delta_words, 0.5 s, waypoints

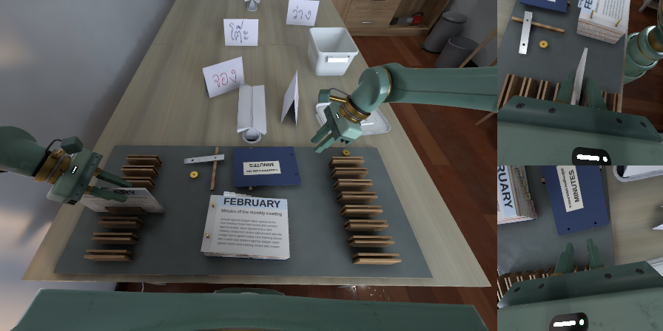R 200 458 382, -39 92 -2, -5 0 100, 26. L -304 447 224, 64 76 -1, -2 1 -100, 26. Base. Head 2 56. Camera 1342, 0 83 56, 100 0 0

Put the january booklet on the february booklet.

R right 0 tipaway 0 L right 0 tipleft 1 close 26 B500500500
